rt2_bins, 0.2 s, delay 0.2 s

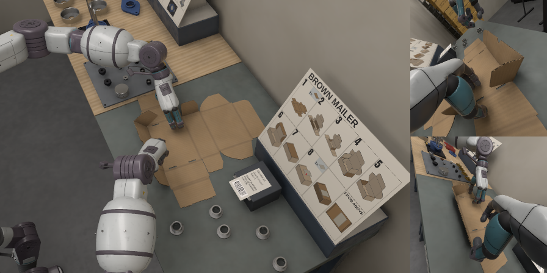R 643 -104 100, 9 7 -99, 72 68 11, 29, tips 24 24 133, 24 93 135, 9 55 93. L 787 118 24, 12 -1 -99, 5 100 -1, 59, tips 21 -18 153, 30 -97 154, 6 -98 154. Base. Camera 488 -785 1201, 26 53 -81, 90 -44 0

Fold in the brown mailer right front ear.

0 133 128 108 128 128 128 193 128 128 128 128 128 128 128 128 128 128 128 128 128 128 128 120 128 128 128 128 128 128 128 128 128 128 128 128
